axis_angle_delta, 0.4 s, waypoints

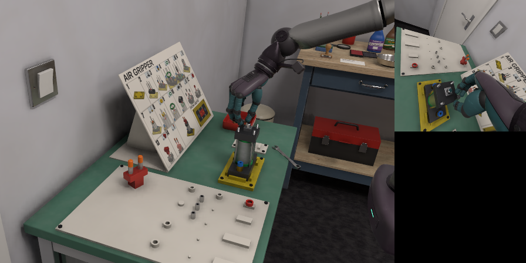R 512 -64 149, 0 0 -100, 71 71 0, 15, tips 15 32 124, 23 61 125, 7 61 125, -10 40 66, -21 39 60. Base. Camera 344 881 588, 27 -85 -46, -94 -33 6

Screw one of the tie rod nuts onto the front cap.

position: 0.0 0.0 0.0; rotation: -0.16 0.42 -0.89 0.1; gripper: 0.6; thumb: 0.0 0.4 0.0; index: 0.0 -0.7 0.0; middle: 0.0 -0.6 0.0; ring: 0.0 0.1 -0.1; little: 0.0 0.0 0.0
